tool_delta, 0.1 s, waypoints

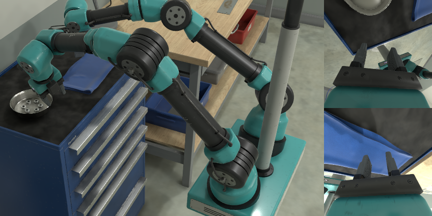R -313 990 1677, -6 99 13, -33 -15 93, 39. L -340 940 1300, 14 94 32, 69 -32 65, 53. Camera 1201, 1 60 80, 100 -2 0

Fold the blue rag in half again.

R524425493503493541500 L395457528446524465500
